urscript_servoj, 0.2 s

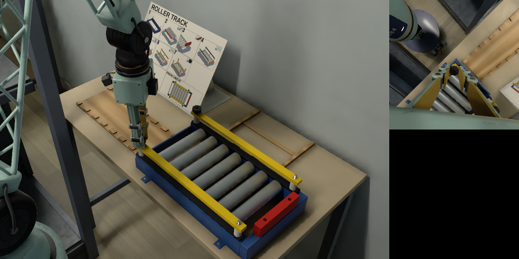R joints -14 18 138 0 24 -114, 492 115 139, 0 0 -100, 79 61 0, 29. Torso joints 55. Camera -42 -694 990, 52 55 -65, 73 -68 0
servoj([-0.2440, 0.3107, 2.4064, 0.0027, 0.4245, -1.9910])
rq_move(213)
set_torso([0.055])

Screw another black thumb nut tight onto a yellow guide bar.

servoj([-0.2440, 0.3106, 2.4066, 0.0026, 0.4240, -1.6233])
rq_move(220)
